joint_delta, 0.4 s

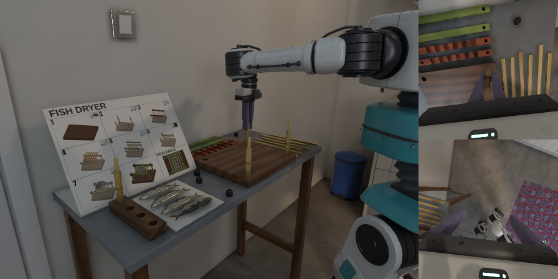R joints 102 66 -78 126 -73 105 -68, 340 -271 263, 0 0 -100, -77 -64 0, 128. L joints 83 39 -86 72 85 -88 64, 563 274 104, 0 0 -100, 52 -85 0, 18. Torso joints 379. Base. Camera -481 731 412, 92 -25 -31, -27 -96 0

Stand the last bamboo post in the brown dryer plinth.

R500500500499500500500500 L500500499499500502500514 B500500500
